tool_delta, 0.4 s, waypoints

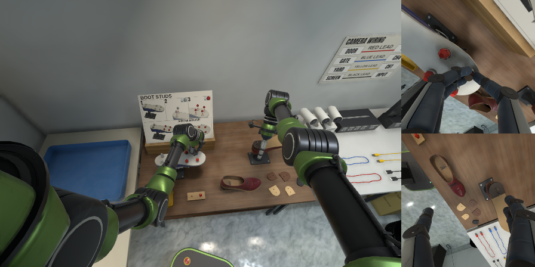R 291 753 502, 0 100 0, 28 0 96, 126, tips 0 -75 146, 12 74 147, -12 74 147. L -25 879 541, -2 100 -2, 76 3 65, 4, tips 0 16 144, 12 -2 144, -12 -9 146. Base. Camera 1841, 0 80 60, 100 0 0

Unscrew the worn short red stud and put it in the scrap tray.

R499499500500500500500 L499499496500501535506t500503500i500497500m500497500 B500500500
